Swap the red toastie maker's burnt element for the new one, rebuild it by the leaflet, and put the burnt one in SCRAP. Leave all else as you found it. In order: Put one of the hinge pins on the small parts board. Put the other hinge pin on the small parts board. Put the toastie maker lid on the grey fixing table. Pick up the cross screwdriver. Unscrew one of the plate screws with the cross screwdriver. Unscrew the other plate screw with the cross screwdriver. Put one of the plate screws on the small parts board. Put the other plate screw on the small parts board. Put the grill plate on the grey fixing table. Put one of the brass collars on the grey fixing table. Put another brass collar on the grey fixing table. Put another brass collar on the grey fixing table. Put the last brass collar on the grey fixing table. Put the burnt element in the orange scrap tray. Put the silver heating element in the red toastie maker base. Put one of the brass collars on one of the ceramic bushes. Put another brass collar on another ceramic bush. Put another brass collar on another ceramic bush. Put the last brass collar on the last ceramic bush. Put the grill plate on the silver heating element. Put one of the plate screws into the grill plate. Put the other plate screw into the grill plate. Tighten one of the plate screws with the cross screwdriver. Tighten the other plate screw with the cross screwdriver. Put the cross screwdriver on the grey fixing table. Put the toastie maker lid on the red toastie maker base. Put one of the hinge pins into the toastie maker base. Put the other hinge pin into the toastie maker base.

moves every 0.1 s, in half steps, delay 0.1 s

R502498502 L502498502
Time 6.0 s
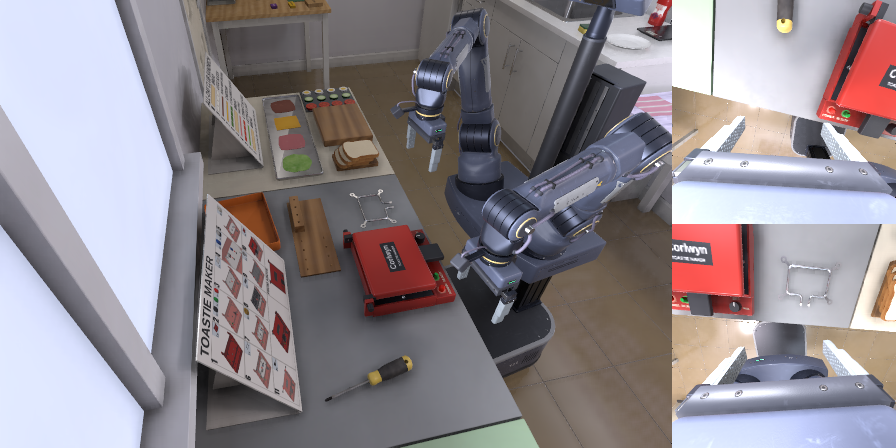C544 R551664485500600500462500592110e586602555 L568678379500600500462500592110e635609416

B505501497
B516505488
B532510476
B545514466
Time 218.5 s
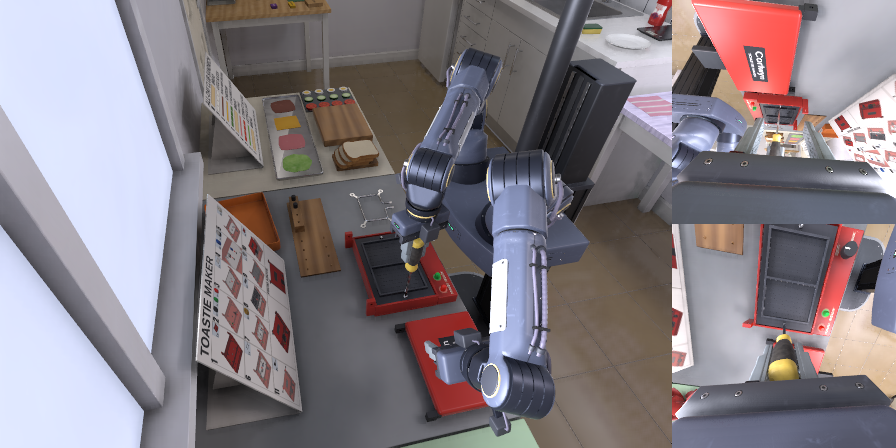C544 R535671401498600500589501546029e570598470 L544673349485571569402500478056e568603380

R501508504500446500500
R502508502500438500500
R501508504500438500500
R501508504500438500500
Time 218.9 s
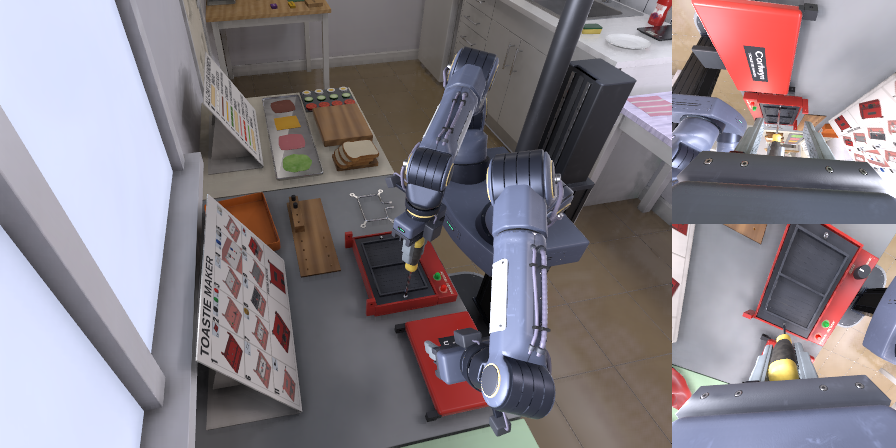C544 R535671400499600500566501575029e567598472 L544673349485571569402500478056e568603380

R502508502500438500500
R501506504500438500500
R501506504500436500500
R501508504500436500500
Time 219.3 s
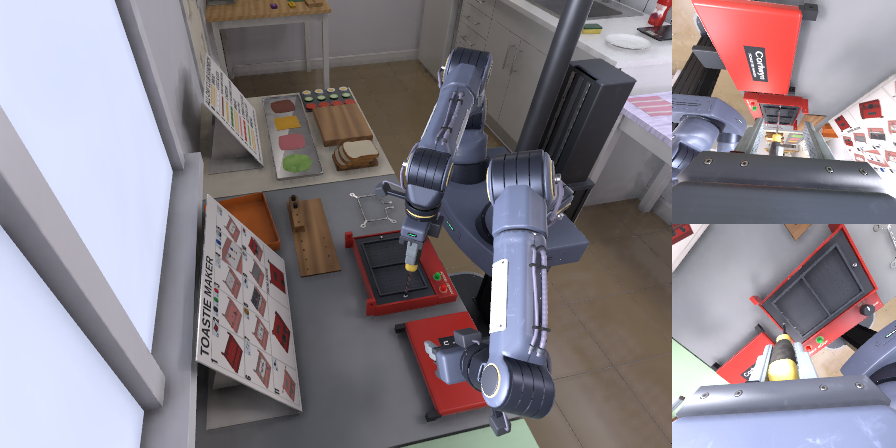C544 R535671401499600499529501596029e565597473 L544673349485571569402500478056e568603380

R502508500502438500500
R501508504500438500500
R501508504500438500500
R502508502500438500500
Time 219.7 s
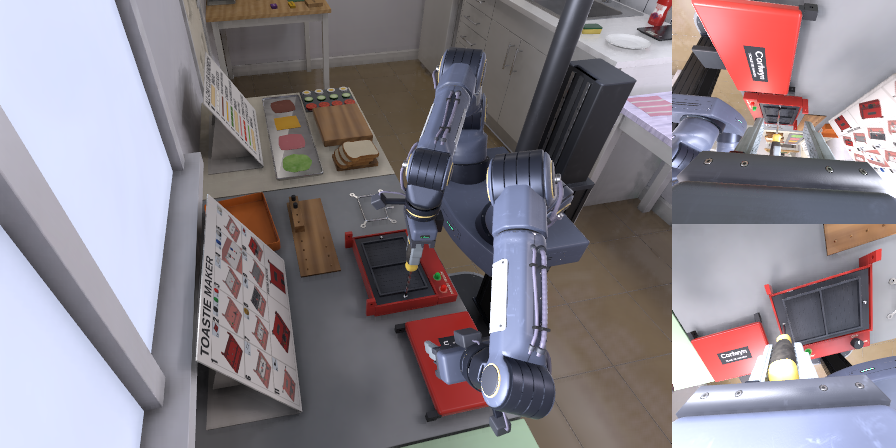C544 R535671401499600499486501599029e562597474 L544673349485571569402500478056e568603380

R502508500502436500500
R501508504500436500500
R502508502500438500500
R502508502500438500500
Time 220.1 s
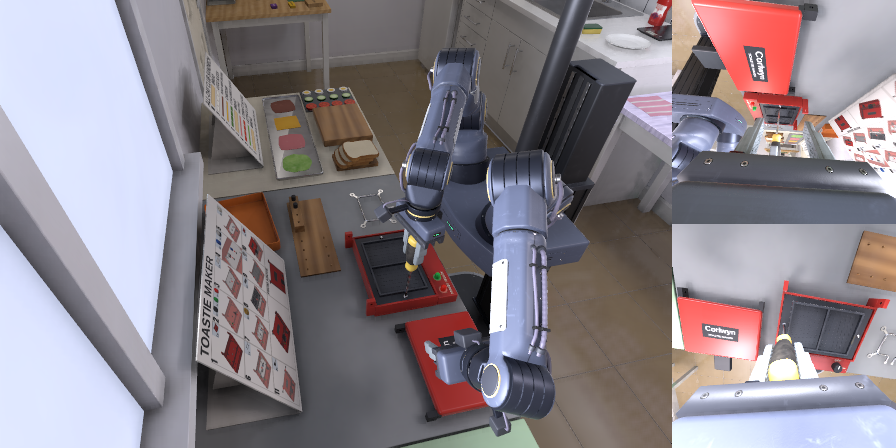C544 R536671401499600499445501584029e559598475 L544673349485571569402500478056e568603380

R501508504500438500500
R501508504500438500500
R501506504500438500500
R501508504500438500500
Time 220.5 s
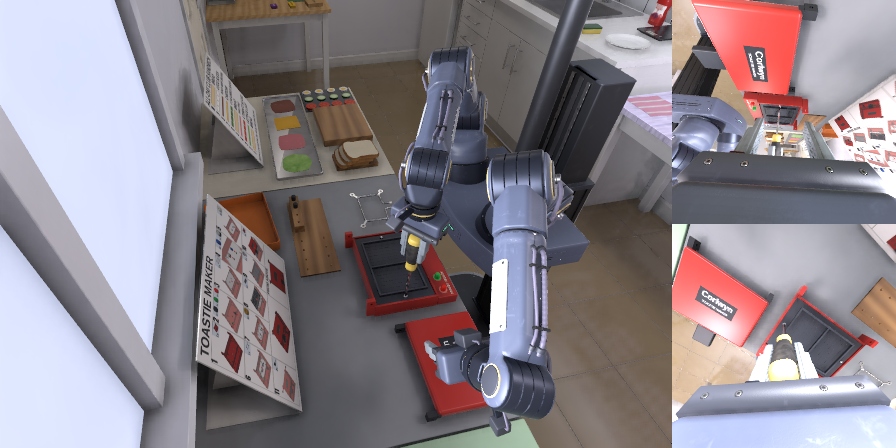C544 R536671401499600499415500553029e556599476 L544673349485571569402500478056e568603380

R501508504500438500500
R501508504500438500500
R501506504500436500500
R501508504500436500500
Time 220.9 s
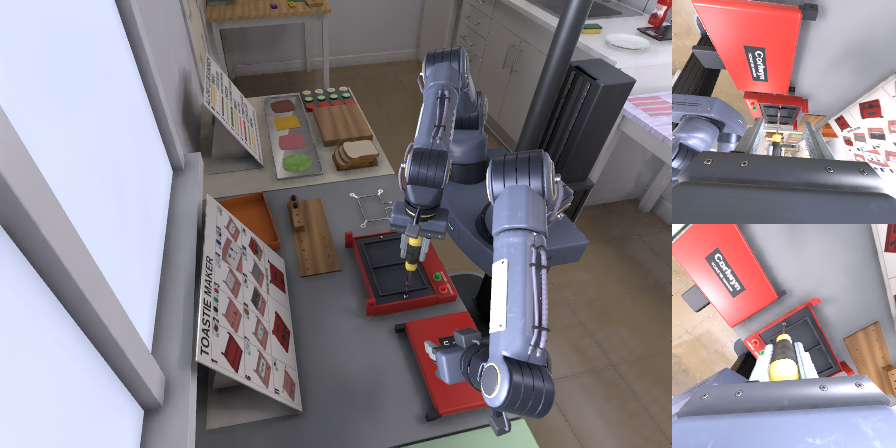C544 R536671401500600499401500512029e554599477 L544673349485571569402500478056e568603380

R501508504500438500500
R502508500502438500500
R502508500502438500500
R501508504500438500500
